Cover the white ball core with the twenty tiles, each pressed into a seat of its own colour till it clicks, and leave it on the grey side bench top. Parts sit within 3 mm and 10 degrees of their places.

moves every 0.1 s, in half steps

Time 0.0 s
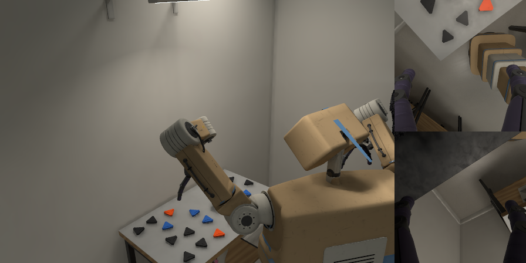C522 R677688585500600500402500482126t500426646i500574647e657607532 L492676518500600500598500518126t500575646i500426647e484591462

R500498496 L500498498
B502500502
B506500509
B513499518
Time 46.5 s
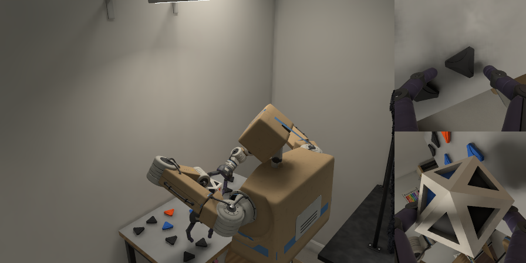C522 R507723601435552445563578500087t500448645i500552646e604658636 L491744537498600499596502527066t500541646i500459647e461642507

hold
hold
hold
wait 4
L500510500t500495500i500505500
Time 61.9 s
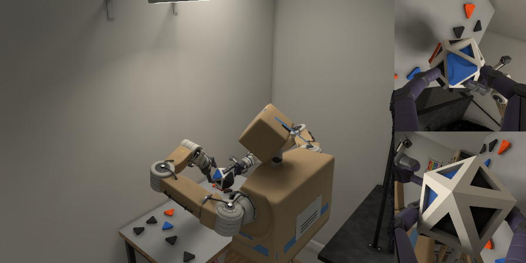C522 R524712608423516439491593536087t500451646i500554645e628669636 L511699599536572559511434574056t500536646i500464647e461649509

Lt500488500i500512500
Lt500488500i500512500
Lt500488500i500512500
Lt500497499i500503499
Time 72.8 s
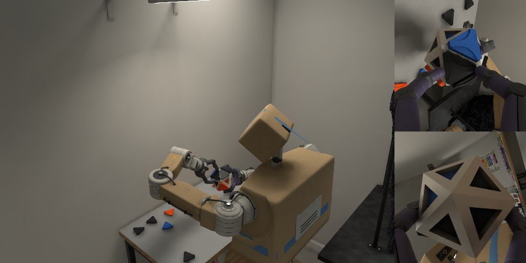C522 R522713609426470440514581443086t500450645i500553646e621700628 L512701600557564552533424556043t500529646i500470647e458656508

L442492478508508517500t500512500i500489500
R500496496500498500500 L432504478511514527500
R498498496497496494500 L429516484512516534500
R494500495492496485500 L433524489512518534500
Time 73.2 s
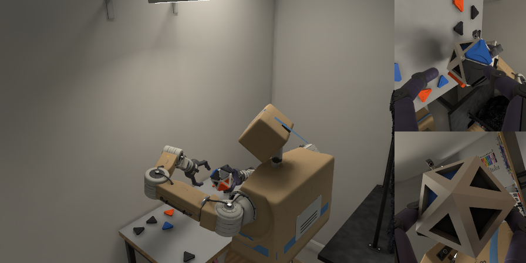C522 R521713609426471439514581443086t500450645i500553646e621700628 L499701596551568552548427549063t500540646i500461647e456652503

R492500497484494476500 L433530491512518534500
R490500497481492470500 L432534493510518533500
R490500495482490466500 L434538495508520535500
R490502497482492466500 L438540495508520535500
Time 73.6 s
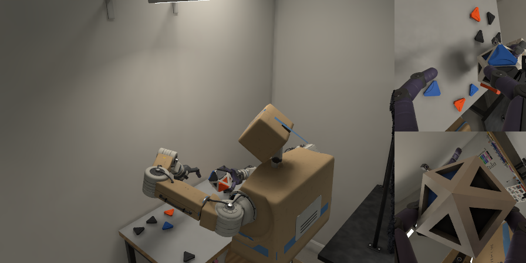C522 R519715609425479438534568435086t500450645i500553646e621696630 L483709595539576551573440533066t500542646i500459647e456649502

R490502497480494466500 L440542497508520535500
R488502497480494466500 L440542497506520535500
R488500497482494466500 L442544498504520533500
R488500497480496466500 L442546498504522533500
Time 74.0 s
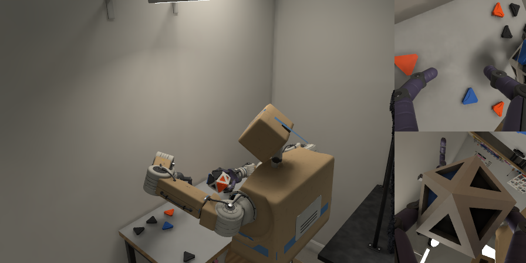C522 R517716609423489437552547429086t500450645i500553646e621693632 L469719595528582550589459518066t500542646i500459647e457650504

R490502495480498466500 L446550498504522533500
R490502497480498466500 L448552498504522535500
R490500497482498466500 L450554499502522534500
R490502495482498466500 L454556501500522532500
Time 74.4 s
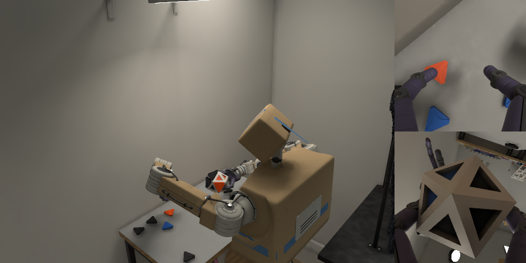C522 R515717608423499436562521424086t500450645i500553646e621690633 L458731595516586548598481502066t500542646i500459647e459652508

R490502497483500470500e487482507 L462554500501522530500
R490500497485502474500 L470552499499518526500
R492498497488502479500 L480542498500512520500
R496498496492500485500 L490530499501508512500
